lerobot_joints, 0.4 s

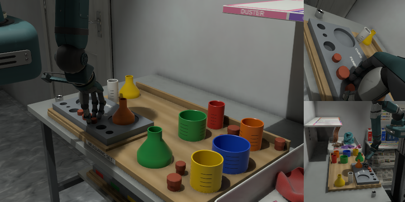R joints -31 62 130 -48 0, 392 215 69, -1 0 -100, 86 51 -1, 26, tips 15 26 124, 21 67 125, 4 67 125. Torso joints 842. Base. Camera -62 -587 477, 61 71 -37, 76 -65 1
{"j1.pos": -30.7, "j2.pos": 61.7, "j3.pos": 129.5, "j4.pos": -47.6, "j5.pos": 0.4, "grip.pos": 27, "thumb_x.pos": 15.5, "thumb_y.pos": 26.3, "thumb_z.pos": 124.4, "index_x.pos": 21.2, "index_y.pos": 66.7, "index_z.pos": 125.3, "middle_x.pos": 4.1, "middle_y.pos": 67.0, "middle_z.pos": 125.4, "t1.pos": 841.5, "forward.pos": 0.0, "left.pos": 0.0, "turn_left.pos": 0.0}

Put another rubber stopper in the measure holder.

{"j1.pos": -30.9, "j2.pos": 59.0, "j3.pos": 131.2, "j4.pos": -46.6, "j5.pos": 0.5, "grip.pos": 27, "thumb_x.pos": 15.5, "thumb_y.pos": 26.5, "thumb_z.pos": 124.4, "index_x.pos": 21.1, "index_y.pos": 66.5, "index_z.pos": 125.2, "middle_x.pos": 4.1, "middle_y.pos": 67.0, "middle_z.pos": 125.5, "t1.pos": 841.5, "forward.pos": 0.2, "left.pos": 0.0, "turn_left.pos": 0.0}
